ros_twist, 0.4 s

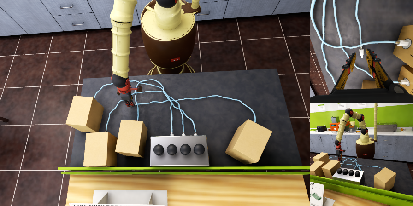R 451 -351 75, -1 -4 -100, 98 -18 0, 36. Base. Camera 940 -188 1148, -38 -2 -93, 22 97 -11

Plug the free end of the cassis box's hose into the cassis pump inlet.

twist: {linear: {x: 0.005, y: 0.001, z: -0.118}, angular: {x: -0.01, y: -0.01, z: 0.07}}
gripper: {position: 0.036}
cmd_vel: {linear: {x: 0.000, y: 0.000}, angular: {z: 0.000}}
